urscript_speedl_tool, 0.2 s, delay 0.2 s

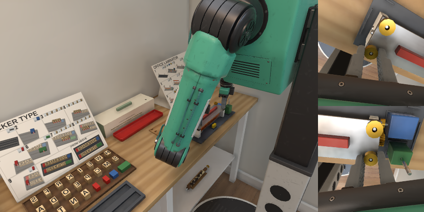R 339 605 1056, 0 100 0, 44 0 90, 22. L 170 603 871, 0 100 0, 43 0 90, 22. Base. Camera 694, -2 49 87, 100 5 0

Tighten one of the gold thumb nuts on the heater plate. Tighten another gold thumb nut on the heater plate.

speedl(in_tool([-0.001, -0.001, -0.004, 0.01, 0.03, 2.06]), a=5) # right
rq_move(227) # right
speedl(in_tool([0.000, -0.002, 0.000, 0.00, 0.00, 2.11]), a=5) # left
rq_move(226) # left
set_base([0.000, 0.000, 0.00])
